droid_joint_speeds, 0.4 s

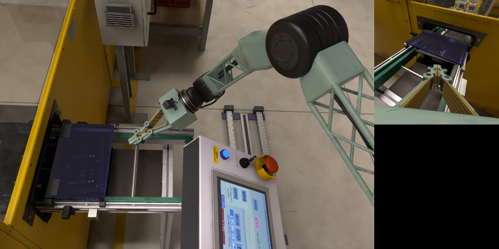R joints -30 68 86 79 54 34, 685 686 151, -29 75 -59, 94 35 -1, 0. Torso joints 255. Camera 88 595 1171, 55 -8 -83, -3 -100 8

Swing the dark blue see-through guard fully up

[-0.05, 0.07, -0.09, 0.03, -0.01, 0.04, 1.00, 0.000]
